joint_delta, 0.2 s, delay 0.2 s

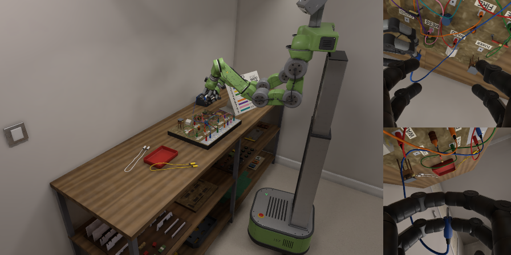R joints -2 22 22 56 94 -101 -115, 632 44 207, 15 89 -42, -90 30 31, 0, tips 18 -7 129, 18 4 129, -18 12 130, -18 -11 130. L joints -1 -3 71 60 61 -130 -32, 603 128 288, 39 -24 -89, -1 97 -26, 70, tips 18 43 147, 18 -43 147, -18 -43 147, -18 43 147. Torso joints 826. Base. Camera 45 1688 921, 35 -81 -47, -92 -39 0

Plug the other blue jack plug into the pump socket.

R500498501502501499501500t500506496i500490493m500489494r500511493 L469683466246606463625499t500501500i500499500m500500500r500501500 B500500500
